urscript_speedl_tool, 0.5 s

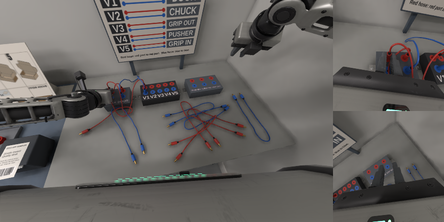R 274 237 417, 12 82 56, 98 0 -20, 24. L -275 394 368, 1 56 83, 100 0 -1, 12. Base. Head -3 57. Camera 465, 0 84 54, 100 0 0

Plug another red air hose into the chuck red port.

speedl(in_tool([0.000, 0.000, 0.000, 0.00, 0.00, 0.00]), a=5) # right
rq_move(200) # right
speedl(in_tool([-0.022, 0.000, 0.015, 0.00, 0.00, 0.00]), a=5) # left
rq_move(255) # left
set_base([0.000, 0.000, 0.000])
set_head([0.00, 0.00])
